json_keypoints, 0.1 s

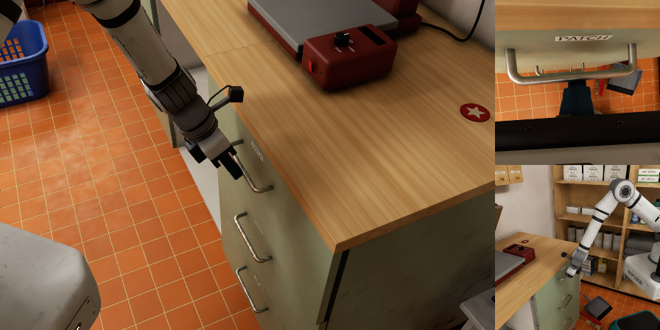R 239 531 158, 45 14 -88, 68 -69 24, 0. Camera 477 -40 818, -24 65 -72, 94 35 0
{"arm": {"points": [184.9, 514.3, 264.0, 232.0, 537.9, 155.8, 245.7, 524.1, 160.6]}}

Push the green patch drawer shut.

{"arm": {"points": [189.5, 518.7, 264.7, 236.8, 542.7, 156.6, 250.5, 528.8, 161.4]}}
